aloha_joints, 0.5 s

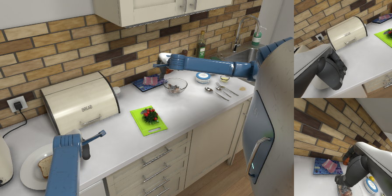R joints -27 55 25 118 -1 -81 86, 531 -796 1100, 27 -36 -89, 24 -87 43, 50, tips 21 18 177, 22 115 178, 9 62 105, -14 57 93, -30 56 85. L joints 71 23 -89 87 67 -40 28, 758 -123 1029, -10 -21 -97, -72 69 -8, 0, tips 30 -63 114, 25 -67 177, 9 -62 105, -14 -57 94, -32 -55 85. Torso joints 567. Camera 370 439 1765, 16 -80 -58, -98 -19 -2
[1.240, 0.404, -1.554, 1.516, 1.169, -0.691, 0.483, 0.00, 0.030, -0.063, 0.114, 0.025, -0.067, 0.177, 0.009, -0.062, 0.105, -0.014, -0.057, 0.094, -0.032, -0.055, 0.085, -0.475, 0.958, 0.437, 2.056, -0.025, -1.417, 1.493, 0.36, 0.021, 0.018, 0.177, 0.022, 0.115, 0.178, 0.009, 0.062, 0.105, -0.014, 0.057, 0.093, -0.030, 0.056, 0.085, 0.567]

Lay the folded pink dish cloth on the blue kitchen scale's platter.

[1.239, 0.402, -1.554, 1.513, 1.168, -0.690, 0.482, 0.00, 0.030, -0.063, 0.114, 0.024, -0.067, 0.177, 0.009, -0.062, 0.105, -0.014, -0.057, 0.094, -0.031, -0.055, 0.085, -0.778, 0.836, 0.869, 2.241, 0.244, -1.368, 1.177, 0.44, 0.021, 0.012, 0.176, 0.022, 0.121, 0.178, 0.008, 0.061, 0.105, -0.014, 0.057, 0.093, -0.029, 0.056, 0.085, 0.568]
